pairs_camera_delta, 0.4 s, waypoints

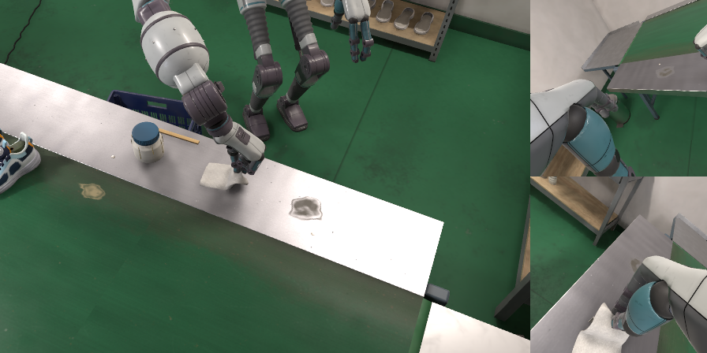R -62 -22 1436, -16 56 81, 94 35 -5, 0, tips 19 48 154, 26 65 155, 9 56 78. L 223 -375 1474, -4 60 80, -37 -75 55, 119, tips 22 14 152, 30 -130 154, 6 -130 154. Camera 1997, 4 -60 -80

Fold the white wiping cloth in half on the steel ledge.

R: position x=+13 y=+10 z=+10 rotation rx=-0.1 ry=+0.0 rz=-0.1 grip=+1 thumb thumb_x=+4 thumb_y=+15 thumb_z=-5 index index_x=+2 index_y=-15 index_z=-5 middle middle_x=+0 middle_y=+0 middle_z=+0 | L: position x=+0 y=+0 z=+0
